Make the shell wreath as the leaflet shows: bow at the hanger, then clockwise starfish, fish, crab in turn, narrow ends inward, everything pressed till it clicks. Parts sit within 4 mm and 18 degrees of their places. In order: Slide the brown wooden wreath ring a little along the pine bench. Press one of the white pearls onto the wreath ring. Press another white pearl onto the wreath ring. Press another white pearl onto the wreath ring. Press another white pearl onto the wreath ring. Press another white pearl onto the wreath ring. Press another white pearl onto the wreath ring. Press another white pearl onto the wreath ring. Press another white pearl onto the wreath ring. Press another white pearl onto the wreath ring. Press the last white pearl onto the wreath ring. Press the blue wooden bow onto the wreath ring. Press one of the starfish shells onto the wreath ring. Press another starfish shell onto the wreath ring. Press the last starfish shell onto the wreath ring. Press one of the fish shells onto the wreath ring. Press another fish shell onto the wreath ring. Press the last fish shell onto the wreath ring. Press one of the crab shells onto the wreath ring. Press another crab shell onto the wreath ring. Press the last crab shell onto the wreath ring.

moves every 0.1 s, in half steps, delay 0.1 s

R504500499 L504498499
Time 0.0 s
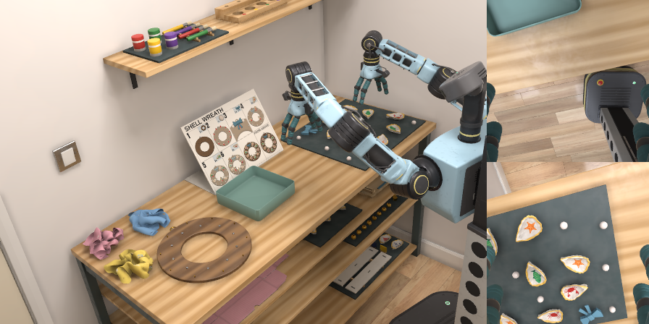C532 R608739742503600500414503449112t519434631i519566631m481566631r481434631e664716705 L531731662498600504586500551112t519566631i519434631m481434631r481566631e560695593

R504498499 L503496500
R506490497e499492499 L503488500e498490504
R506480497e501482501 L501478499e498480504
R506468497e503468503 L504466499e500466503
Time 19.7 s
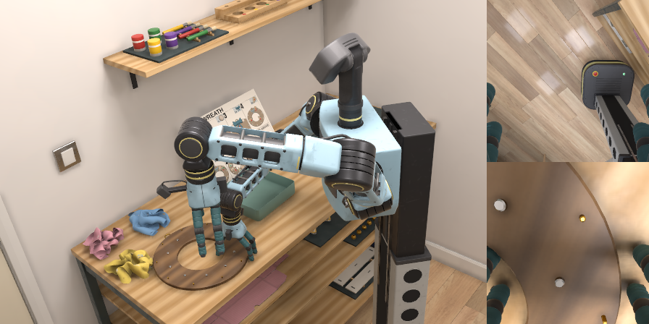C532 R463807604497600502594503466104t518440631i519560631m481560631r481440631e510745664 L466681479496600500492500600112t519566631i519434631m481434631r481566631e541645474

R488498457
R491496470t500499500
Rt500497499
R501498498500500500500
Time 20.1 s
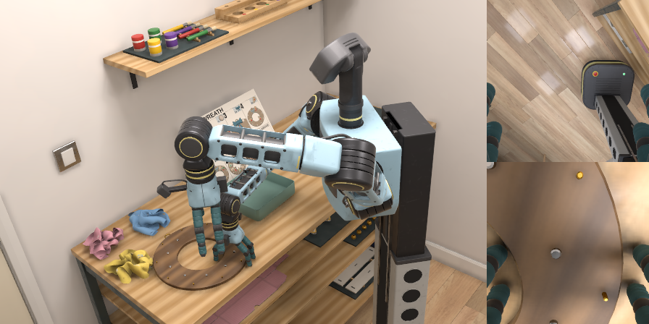C532 R461807598498600502594503465101t519443632i519560631m481560631r481440631e507746659 L466681479496600500492500600112t519566631i519434631m481434631r481566631e541645474

hold
hold
R502500501t500499500
Rt500512500i500489500m500489500r500511500
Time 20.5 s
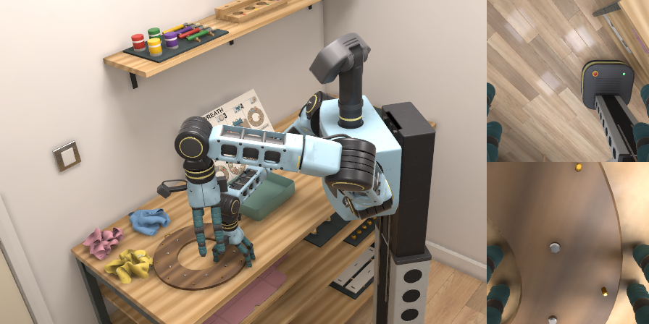C532 R461807598498600502594503465104t519440631i519560631m481560631r481440631e507746659 L466681479496600500492500600112t519566631i519434631m481434631r481566631e541645474

hold
Rt500511500i500489500m500489500r500511500
Rt500511499i500490499m500490499r500510499
Rt500499500i500489500m500489500r500511500
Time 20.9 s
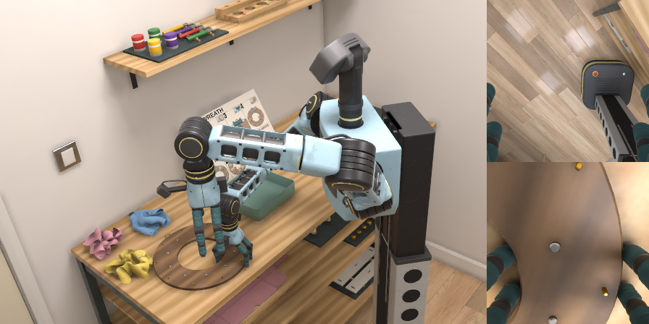C532 R461807598498600502594503465082t519452631i519550631m481550631r481451631e507746659 L466681479496600500492500600112t519566631i519434631m481434631r481566631e541645474

Rt500502500i500497500m500496500r500503500
Rt500510501i500486501m500485501r500514501
Rt500519499i500476499m500475499r500525499
Rt500520499i500472498m500471498r500529498
R502498501
Rm500471498
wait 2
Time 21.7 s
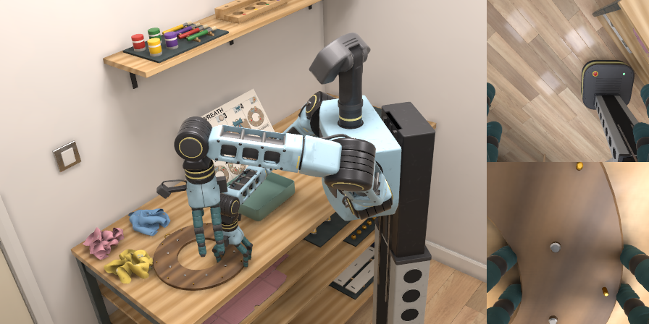C532 R461807598498600502594503465077t519454631i519547631m481548631r481453631e507746659 L466681479496600500492500600112t519566631i519434631m481434631r481566631e541645474

R505498497500504500500
R509498495500510500500
R512498489500516500500
R514500486500522500500
R515500481500528500500
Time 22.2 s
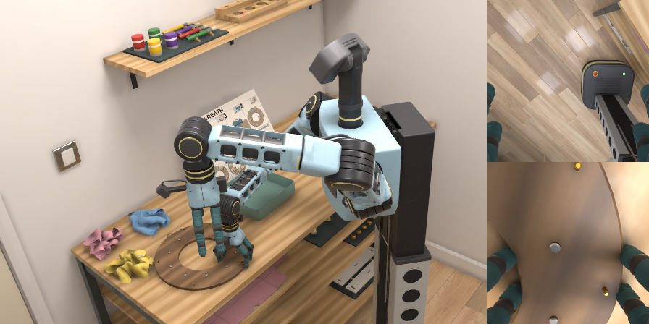C532 R462807597498600502592503460077t518454631i519547631m481548631r481454632e508746658 L466681479496600500492500600112t519566631i519434631m481434631r481566631e541645474

R516500480498530499500
R515500479498532499500
R514500480500534500500
R512500482500534500500
